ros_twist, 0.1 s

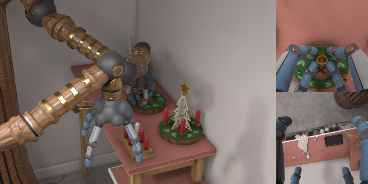R 677 -41 342, 0 0 -100, 0 100 0, 195, tips 0 -110 179, 109 0 179, 0 109 179, -109 0 179. L 353 614 61, 0 0 -100, -54 -84 0, 42, tips 0 31 179, 30 0 178, 0 -30 179, -30 1 179. Base. Camera 1312 -848 1147, -48 72 -51, 82 57 3

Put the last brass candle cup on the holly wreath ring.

right_twist: {linear: {x: 0.000, y: 0.000, z: 0.000}, angular: {x: 0.00, y: 0.00, z: 0.00}}
right_gripper: {position: 0.195}
right_thumb: {thumb_x: 0.000, thumb_y: 0.000, thumb_z: 0.000}
right_index: {index_x: 0.000, index_y: 0.000, index_z: 0.000}
right_middle: {middle_x: 0.000, middle_y: 0.000, middle_z: 0.000}
right_ring: {ring_x: 0.000, ring_y: 0.000, ring_z: 0.000}
left_twist: {linear: {x: -0.004, y: -0.002, z: 0.025}, angular: {x: 0.00, y: 0.00, z: 0.00}}
left_gripper: {position: 0.044}
left_thumb: {thumb_x: 0.000, thumb_y: 0.000, thumb_z: 0.000}
left_index: {index_x: 0.000, index_y: 0.000, index_z: 0.000}
left_middle: {middle_x: 0.000, middle_y: 0.000, middle_z: 0.000}
left_ring: {ring_x: 0.000, ring_y: 0.000, ring_z: 0.000}
cmd_vel: {linear: {x: 0.000, y: 0.000}, angular: {z: 0.00}}
